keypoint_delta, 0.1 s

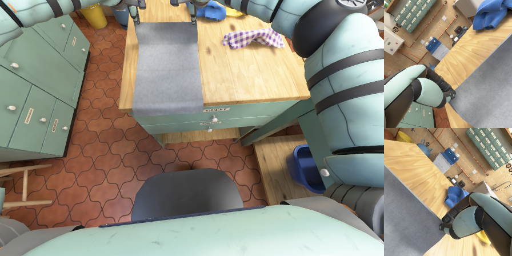R 13 322 560, -1 99 13, -7 -13 99, 0, tips 12 34 103, 14 48 105, 3 46 104. L -198 323 543, -1 99 14, 5 14 -99, 0, tips 13 -42 101, 15 -44 105, 3 -44 104. Base. Head -6 54. Camera 1219, 3 94 34, 100 -3 0

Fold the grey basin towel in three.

R502490480500499513501499504t504521490i503484493m500495497 L500490482501500506501499506t503486493i502515493m501506497
